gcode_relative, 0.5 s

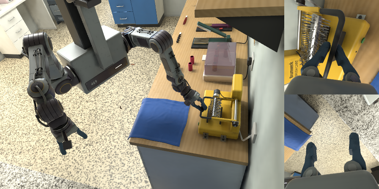R 376 -346 427, 0 0 -100, 0 -100 0, 72. L 472 270 133, 75 15 -65, -58 -33 -74, 6. Base. Camera 949 -380 1044, -62 39 -68, 66 73 -18

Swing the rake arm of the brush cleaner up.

T2 G91 G1 X5.4 Y5.5 Z40.4 A-0.2 B0.7 C0.1 S8.0
